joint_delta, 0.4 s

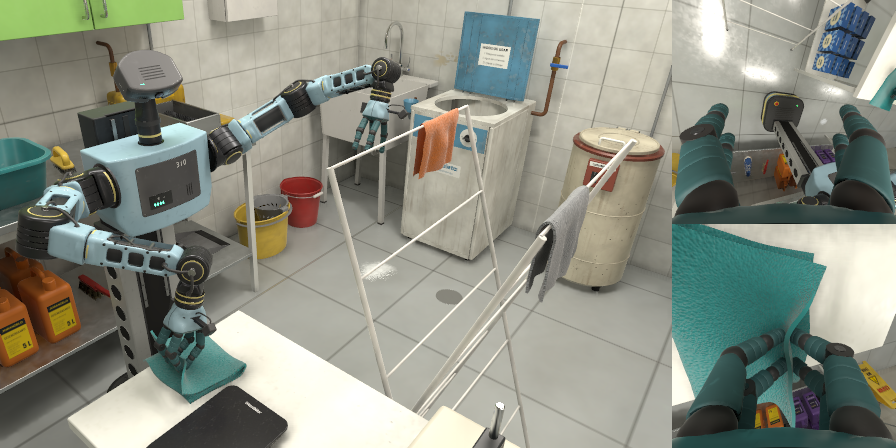R joints 106 44 -115 90 89 -89 136, 516 -298 892, -2 -30 -95, -5 -95 30, 0, tips 18 -6 131, 19 10 132, -19 12 130, -19 -1 129. L joints 143 57 -129 54 -52 112 -78, 468 450 1155, 3 -33 -94, 22 -92 33, 112, tips 19 66 131, 19 -66 131, -19 -66 131, -19 66 131. Torso joints 632. Camera 1311 -775 1701, -54 69 -48, 78 63 2

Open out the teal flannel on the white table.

R499533514503517518473533t500480500i500514499m500512501r500475502
